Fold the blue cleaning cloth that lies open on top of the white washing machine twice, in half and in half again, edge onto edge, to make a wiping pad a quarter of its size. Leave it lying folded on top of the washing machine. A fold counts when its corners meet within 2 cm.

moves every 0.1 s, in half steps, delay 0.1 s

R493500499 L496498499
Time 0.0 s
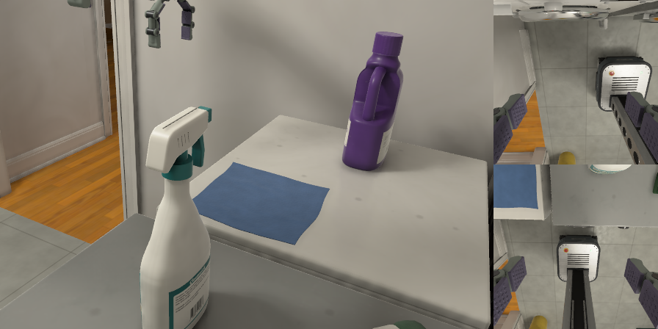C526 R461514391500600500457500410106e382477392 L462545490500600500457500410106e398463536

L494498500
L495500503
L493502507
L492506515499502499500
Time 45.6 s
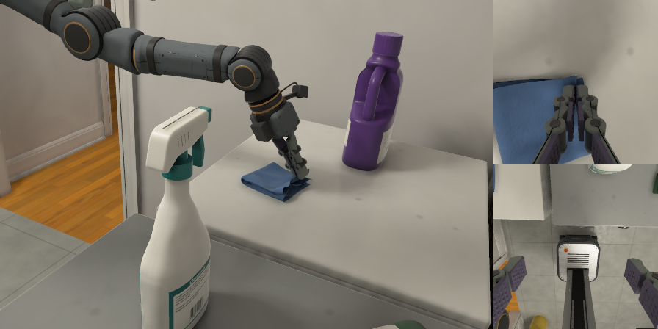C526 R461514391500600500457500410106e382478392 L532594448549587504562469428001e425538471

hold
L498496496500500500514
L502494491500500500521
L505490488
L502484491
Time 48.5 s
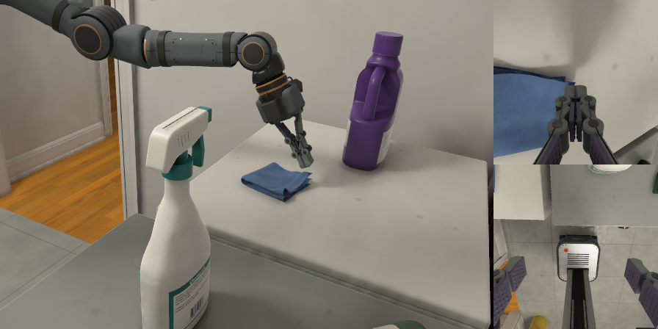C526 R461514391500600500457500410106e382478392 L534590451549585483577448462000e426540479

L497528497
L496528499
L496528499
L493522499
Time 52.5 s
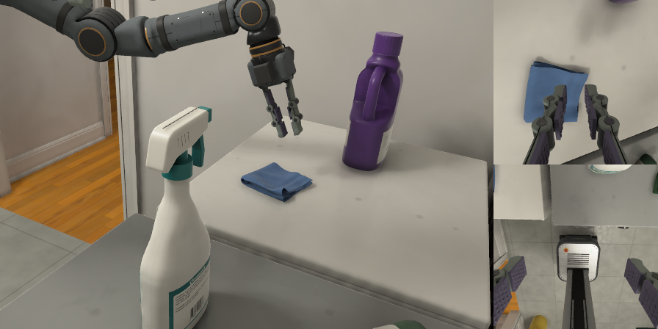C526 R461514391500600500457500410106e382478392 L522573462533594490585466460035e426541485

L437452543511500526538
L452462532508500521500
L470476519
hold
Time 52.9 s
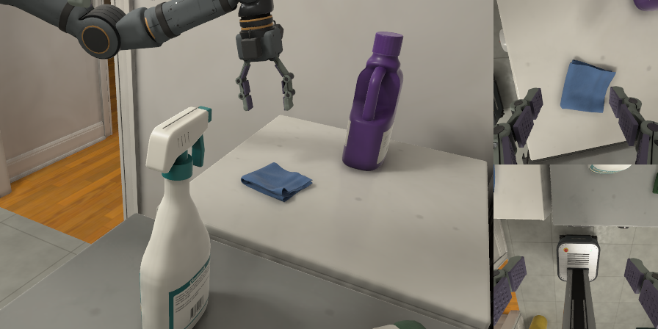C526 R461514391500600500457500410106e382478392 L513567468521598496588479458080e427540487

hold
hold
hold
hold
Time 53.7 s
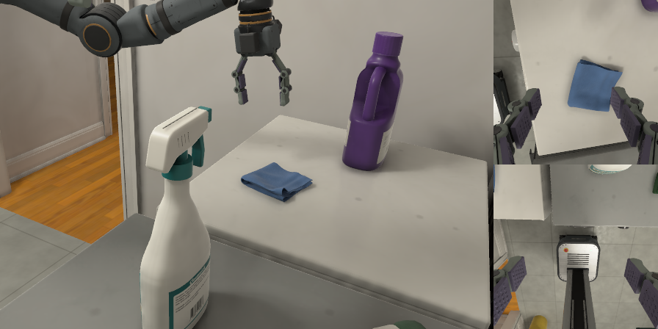C526 R461514391500600500457500410106e382478392 L512565469518598497589482458080e427540487

hold
hold
hold
hold
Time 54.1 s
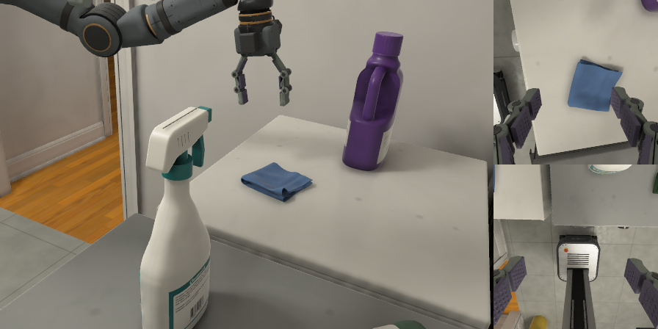C526 R461514391500600500457500410106e382478392 L512565469518598497589482458080e427540487

done
